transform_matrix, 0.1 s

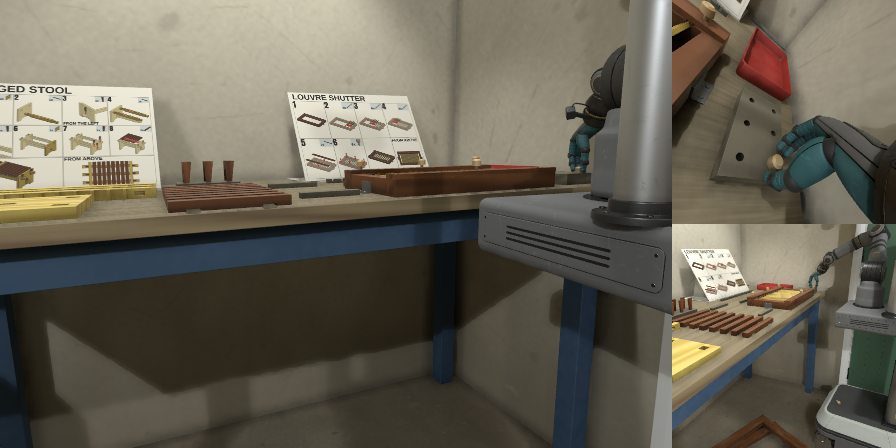R 460 -296 839, 1 -1 -100, 91 -42 1, 31, tips 12 18 105, 18 61 105, 3 61 105. Base. Camera -389 582 893, 94 -29 -17, -30 -95 -2
matrix: 0.421 0.907 0.008 0.460 0.907 -0.421 -0.012 -0.296 -0.007 0.012 -1.000 0.839; gripper: 0.031; thumb: 0.012 0.018 0.105; index: 0.018 0.061 0.105; middle: 0.003 0.061 0.105
base: 0.000 0.000 0.000

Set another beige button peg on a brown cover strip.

matrix: 0.421 0.907 0.008 0.460 0.907 -0.421 -0.011 -0.296 -0.007 0.012 -1.000 0.840; gripper: 0.030; thumb: 0.012 0.020 0.105; index: 0.018 0.060 0.105; middle: 0.003 0.060 0.105
base: 0.000 0.000 0.001
